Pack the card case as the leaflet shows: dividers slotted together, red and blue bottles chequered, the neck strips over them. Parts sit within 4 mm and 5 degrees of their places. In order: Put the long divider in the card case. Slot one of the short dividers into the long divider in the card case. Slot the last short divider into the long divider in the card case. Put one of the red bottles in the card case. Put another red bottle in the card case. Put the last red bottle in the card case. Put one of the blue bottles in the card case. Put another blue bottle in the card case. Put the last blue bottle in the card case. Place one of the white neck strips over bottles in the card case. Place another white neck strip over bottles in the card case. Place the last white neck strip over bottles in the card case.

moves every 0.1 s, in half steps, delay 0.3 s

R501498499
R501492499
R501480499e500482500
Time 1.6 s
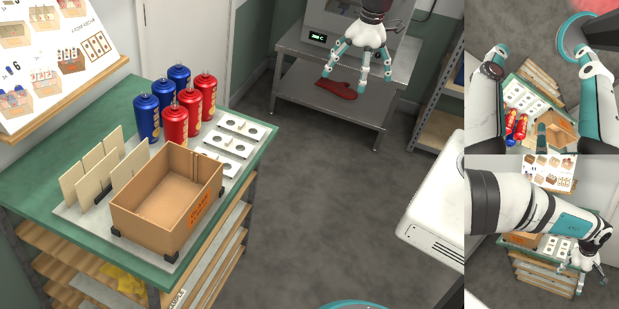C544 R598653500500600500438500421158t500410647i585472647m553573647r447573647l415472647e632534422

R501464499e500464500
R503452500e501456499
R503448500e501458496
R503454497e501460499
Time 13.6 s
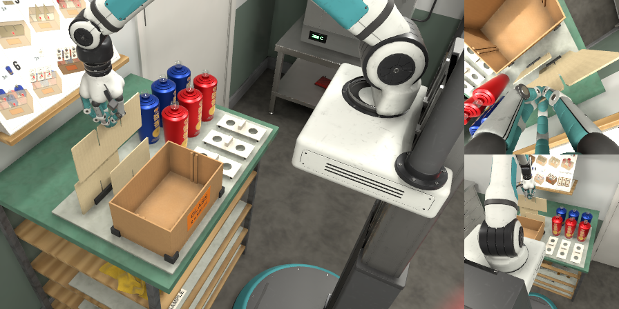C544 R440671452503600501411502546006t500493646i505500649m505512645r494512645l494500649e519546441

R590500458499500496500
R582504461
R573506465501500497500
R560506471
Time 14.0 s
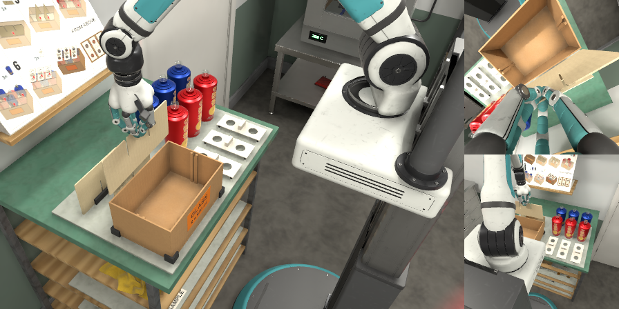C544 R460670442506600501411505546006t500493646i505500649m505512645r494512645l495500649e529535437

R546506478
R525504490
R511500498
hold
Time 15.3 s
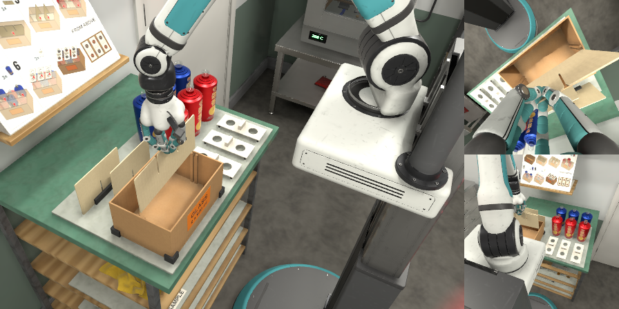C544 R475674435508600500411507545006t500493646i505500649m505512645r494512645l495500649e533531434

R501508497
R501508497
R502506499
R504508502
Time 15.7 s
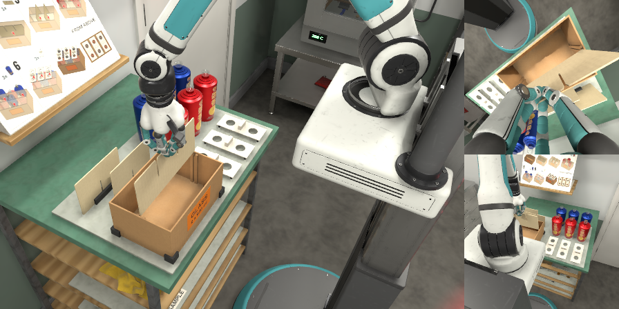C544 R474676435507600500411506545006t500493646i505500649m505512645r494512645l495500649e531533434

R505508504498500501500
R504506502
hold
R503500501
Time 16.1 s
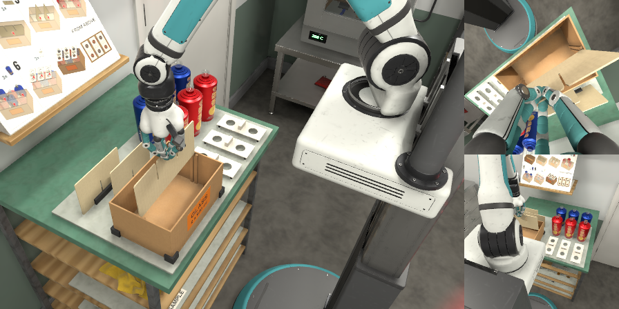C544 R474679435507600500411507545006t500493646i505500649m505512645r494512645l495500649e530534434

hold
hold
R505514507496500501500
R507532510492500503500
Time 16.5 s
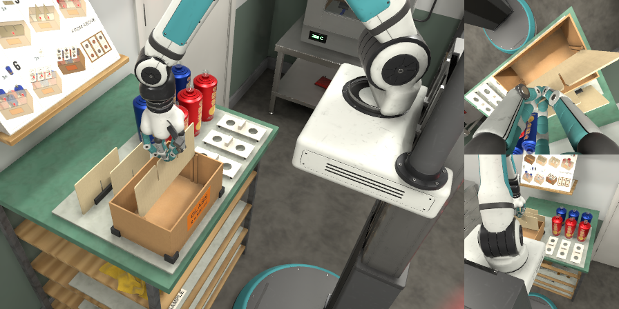C544 R474680435507600500411507545006t500493646i505500649m505512645r494512645l495500649e530534434

R506544508
R505552504
R503560501
R504568499
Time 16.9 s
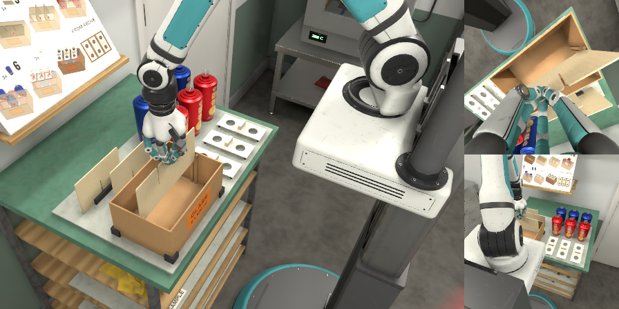C544 R475686436506600496411507545006t500493646i505500649m505512645r495512645l495500649e526538436

R504564499
R503552501
R504538502
R504526502
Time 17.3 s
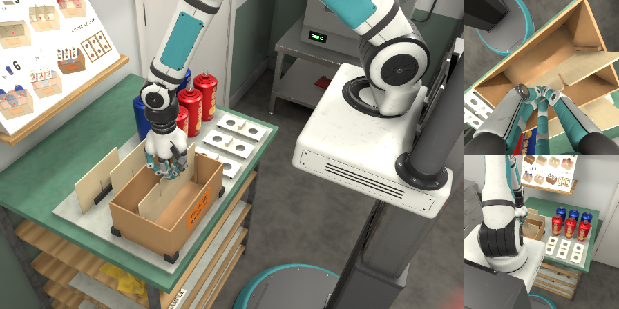C544 R475701436506600496411507545006t500493646i505500649m505512645r495512645l495500649e518547436

R503512501
hold
hold
hold
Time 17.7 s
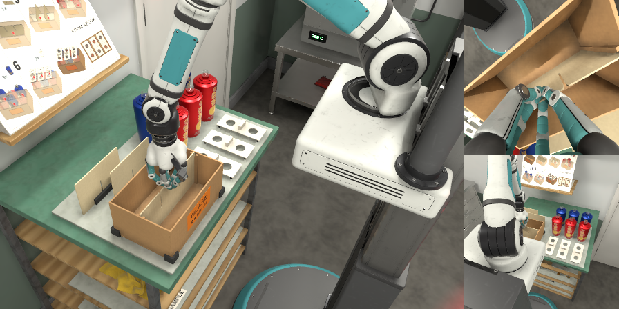C544 R475707436506600496411507545006t500493646i505500649m505512645r495512645l495500649e514552436

R503500501t500525480i462511463m482470471r518471472l538511463
Rt500510491i482505484m491482486r509483487l518504484
Rt500493498i509496498m503499498r498499498l492496498
Rt500488501i514495499m507505502r493506502l486495499
Ri516495499m508507502r492507503l486496499
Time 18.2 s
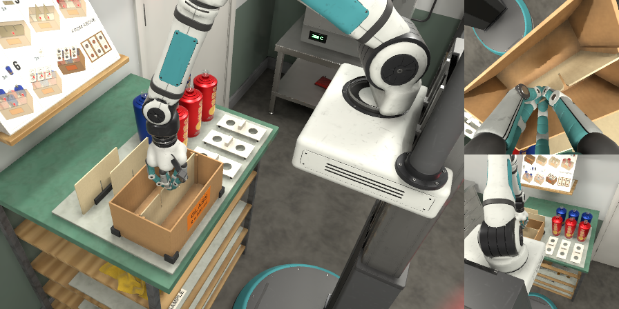C544 R475707436506600496411507545007t500491646i506499648m505512645r494512645l494499648e514552436

Ri514496499m507506503r493506503l487497500
Ri505498500m503503501r498502501l494499500
Rt500499500i500500501m500501500l499500501
Rm499499500
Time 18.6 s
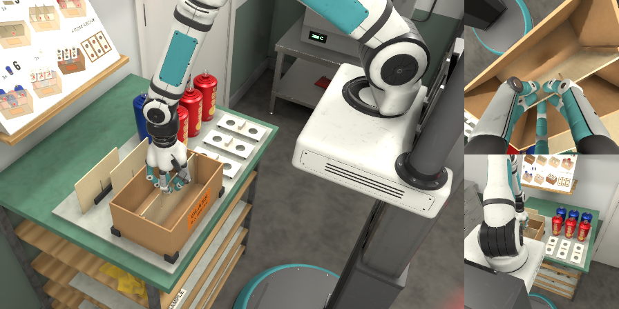C544 R475707436506600496411507545026t500480647i520493646m513517647r487517647l481494646e514552436

hold
R501496502t500498500i501500500m501501500r499501500l499499500
R501476502t500494500i505499500m503504500r497504500l495498500
R501452504t500491500i508498500m505507500r495507500l492497500
R494432516t500492500i508497500m505507500r495507500l492497500
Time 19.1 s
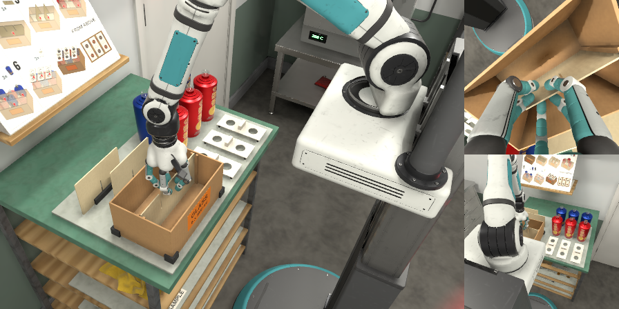C544 R475707436506600496411507545027t500479647i521493647m513517647r487517647l480494647e514552436

R481428532
R464452557501500502500i503499500
R447482578
R441506587502500503500
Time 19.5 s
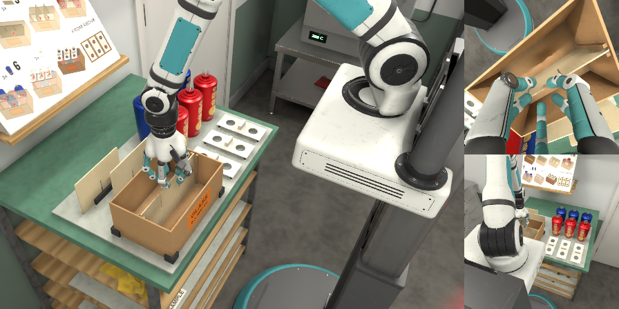C544 R473696438506600496411507545044t500470647i528491647m517524647r482524647l472491647e521544438

R442520586503500505500
R448522579505502507500
R454518570505502507500
R462514558503500505500
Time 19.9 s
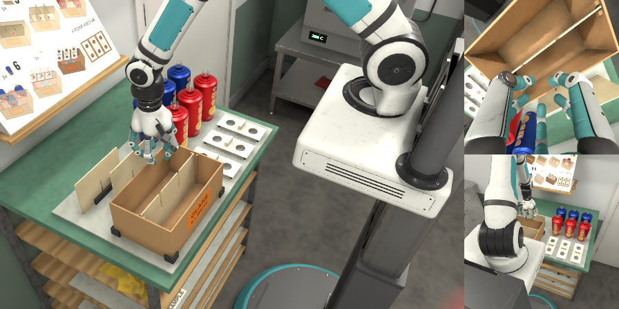C544 R461694455504600497411505545047t500469647i530490647m519525647r481525647l470490647e517550447

R472512544
R487506523
hold
R503496501501500502500
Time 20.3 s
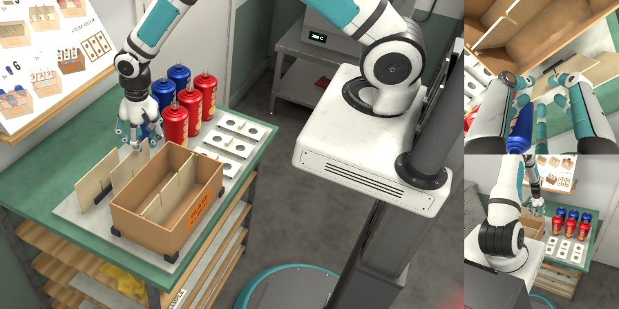C544 R451698469501600499411501545047t500469647i530490647m519525647r481525647l470490647e514558453

hold
R503500501t500502500i498501500m499498500r501499500l502501500
R502514499t500505500i495502500m497496500r503496500l505502500
R502528499m497496500l505502500
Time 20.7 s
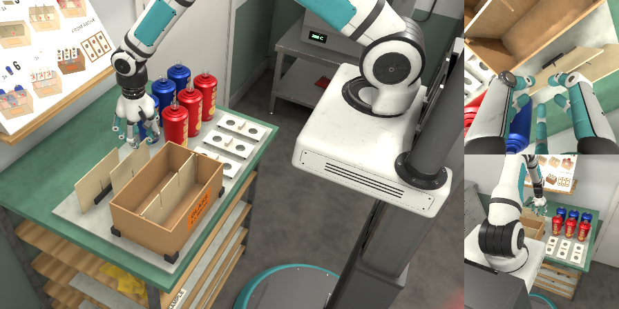C544 R449698471500600500411500545047t500469647i530490647m519525647r481525647l470490647e514558453

R502532499t500505500i495502500m497495500r503496500l506502500
R503530501t500505500i495501500m496495500r503496500l506502500
R503522501t500505500i495501500m496495500r503496500l506502500
R504514502t500505500i495501500m496495500r503496500l506502500
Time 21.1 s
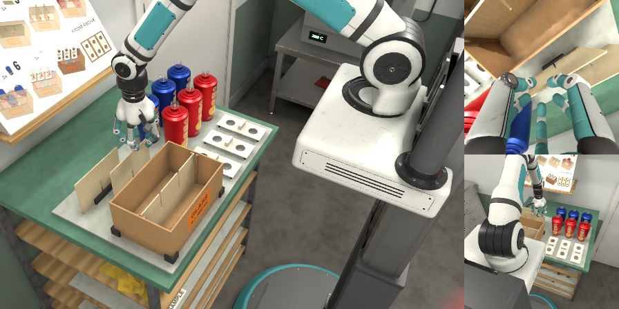C544 R449703471500600500411500545038t500473647i526492647m516522647r484522647l474492647e512562454

R503506501t500505500i495502500m496495500r504496500l506502500
Rt500505500i495502500m496495499r504495500l506502499
Rt500505500i494502499m496495499r503495499l506502499
Rt500505500i494502499m497495499r503495499l506502499
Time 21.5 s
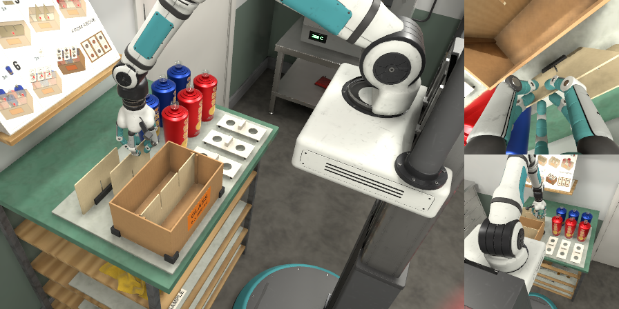C544 R449708471500600500411500545026t500480647i520493647m512516647r487518647l481494647e510565454

Rt500505500i495502500m498498500r503495500l505502500
Rt500505500i495502500m501500500r503496500l505502500
Rt500505500i495502500r500500499l506503500
Rt500506499i494502499m500500499r500501499l508503501
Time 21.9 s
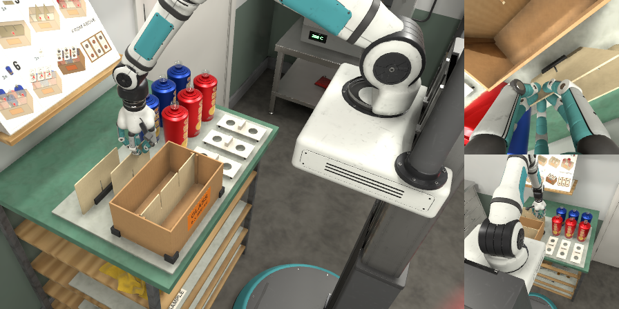C544 R449708471500600500411500545014t500486647i514495647m508512647r491513647l487495647e510565454

Rt500507499i493503500r499500499l508503501
Rt500507499i491503501
Rt500506496i490503495m496493496r504493496l511503493
Rt500515489i479506482m488482488r512482488l525507482
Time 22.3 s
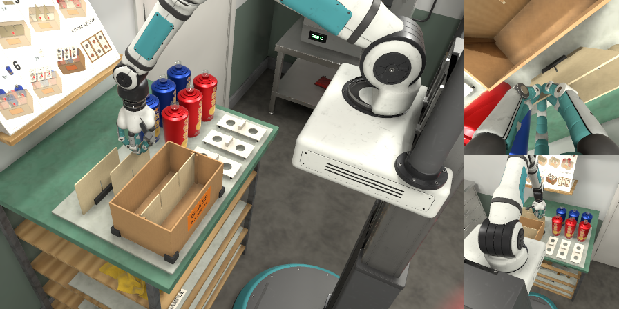C544 R449708471500600500411500545013t500490648i511497648m509514647r491514647l490497650e510565454

Rt500525480i467510466m481472475r519472475l538511466
Rt500530475i461512458m477467465r522467466l544513456
Ri462511461
Rl542512457
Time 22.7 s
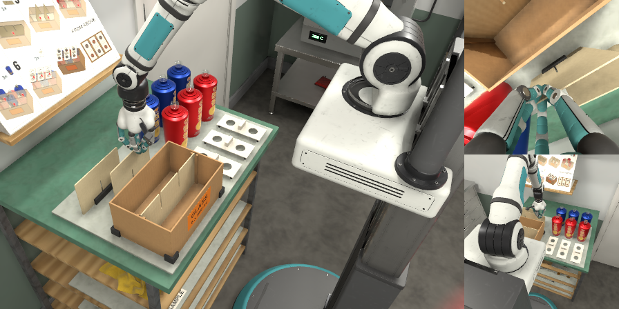C544 R449708471500600500411500545008t500492647i508498648m507512646r493512646l493499649e510565454

Rm479468467
Rt500527478
R503494501
R503482501
R501464502
R501444502
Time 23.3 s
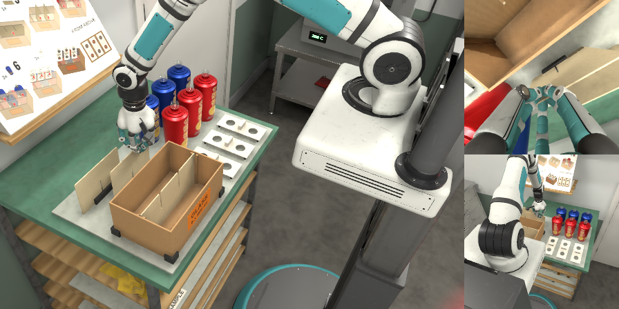C544 R449708471501600500411501545005t500494645i508499647m506511645r495511645l494499649e510565454

R504432502500496500500
R504426502500484500500
R504428499502472499500
R503436501501466497500
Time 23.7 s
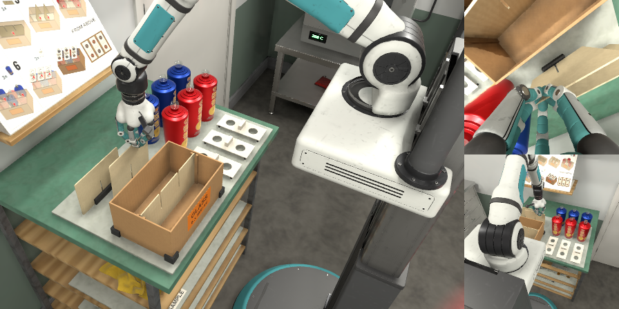C544 R449699471500600500411500545005t500494645i508499647m506511645r495511645l494499649e514557453

R503442501501464497500
R503446501501464497500
R503444501502464499500
R504444499502466499500
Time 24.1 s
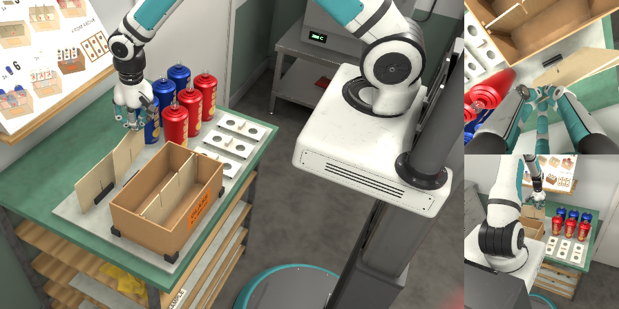C544 R449684471501600501403501525005t500494645i508499647m506511645r495511645l494499649e519548451

R506444498501466497500
R508444497501464497500
R508446494502464499500
R513448491502464499500
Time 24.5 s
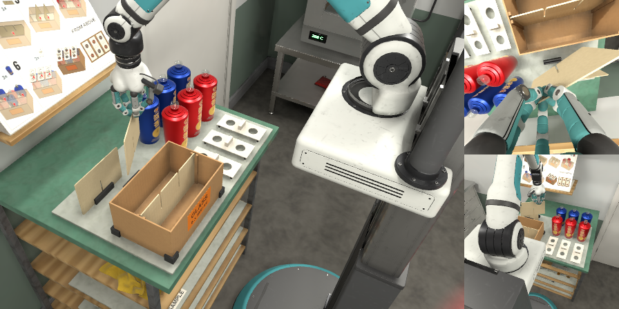C544 R449672470502600502400502498005t500494645i508499647m506511645r495511645l494499649e524542449

R520450486502464499500
R525456480502464499500
R532464473502464499500
R537478470502466499500
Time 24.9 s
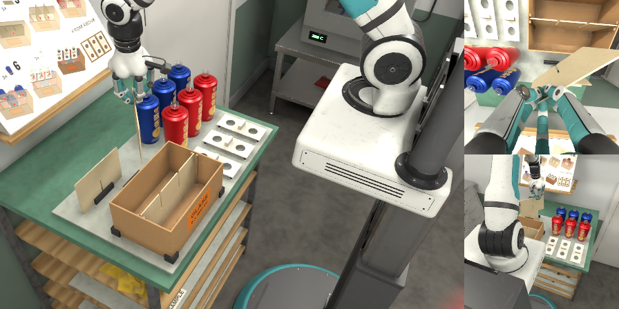C544 R451660469502600504405503470005t500494645i508499647m506511645r495511645l494499649e531535447

R541492467502466499500
R542506466502464499500
R541516467500464500500
R536524471500464500500
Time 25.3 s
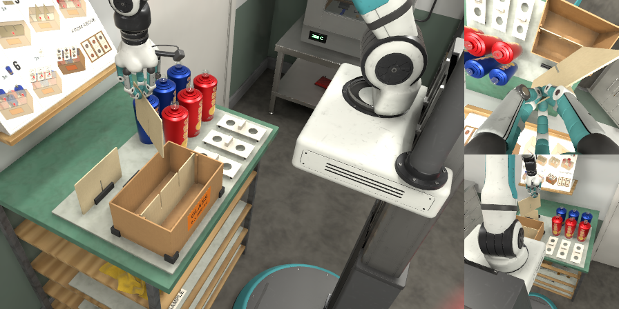C544 R458654463501600506416504445005t500494645i508499647m506511645r495511645l494499649e538529442

R532534476503464501500
R527542479503466501500
R524546481500468500500
R521546485500474500500
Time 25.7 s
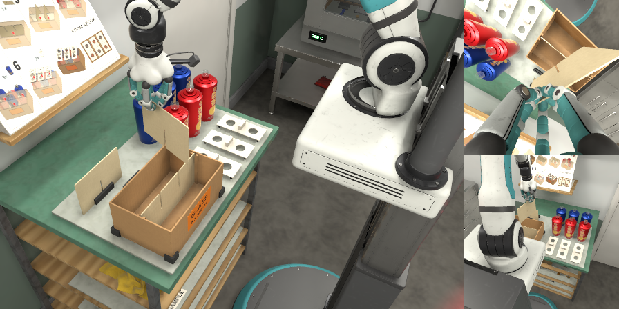C544 R466659456499600507435505424005t500494645i508499647m506511645r495511645l494499649e540527440

R518540490501484502500
R511522495
R506506498
hold
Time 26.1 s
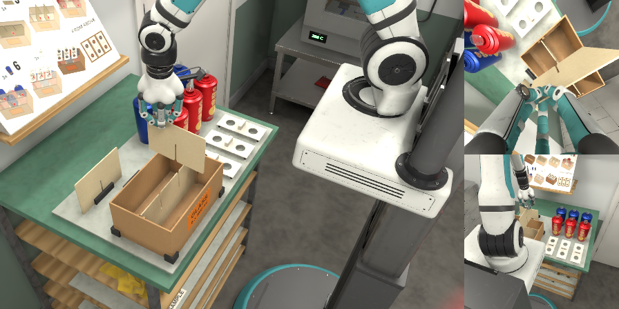C544 R470669452497600508453506412005t500494645i508499647m506511645r495511645l494499649e537529439

hold
hold
R504502502498502501500
R505506504498504504500
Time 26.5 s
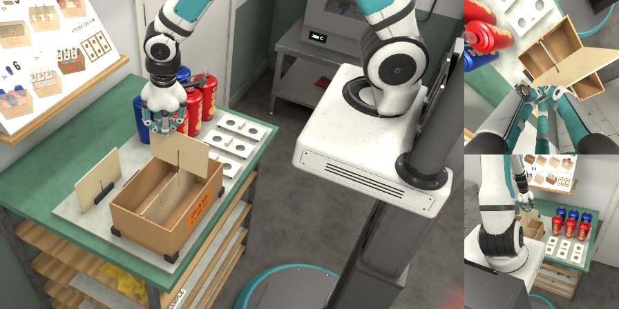C544 R471671451497600508454506411005t500494645i508499647m506511645r495511645l494499649e536529439

R505510504
R504510502
R503508501
R503508501
R504508499
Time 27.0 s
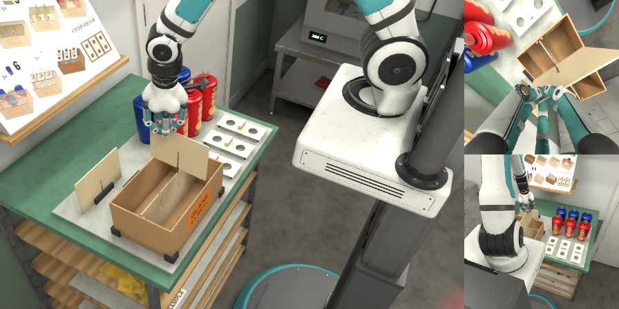C544 R471674452495600507452504412005t500494645i508499647m506511645r495511645l494499649e535530439

R509506499
R509506499
R504508499
R503510501
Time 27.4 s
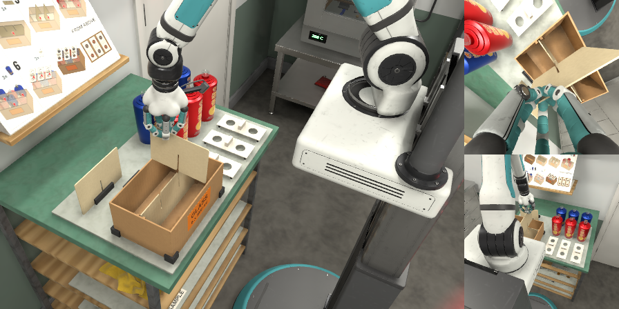C544 R471676451495600507452504412005t500494645i508499647m506511645r495511645l494499649e534531439

R501510502
R499508503499500498500
hold
hold
